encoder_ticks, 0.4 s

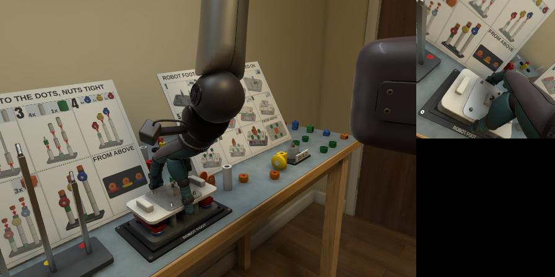R joints -5 62 17 120 27 -44 -18, 462 131 54, 2 3 -100, 100 -1 2, 88, tips 15 -5 125, 24 99 126, 6 98 125, -10 43 56, -22 42 51. Torso joints 866. Base. Camera 54 396 329, 71 -63 -31, -68 -73 -6
1996,2751,2238,3416,2351,1545,1844,88,15,-5,125,24,99,126,6,98,125,-10,43,56,-22,42,51,866,0,0,2048

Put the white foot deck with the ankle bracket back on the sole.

1996,2758,2237,3413,2348,1542,1846,73,15,23,126,23,83,127,6,84,125,-10,43,56,-21,41,52,866,0,0,2048
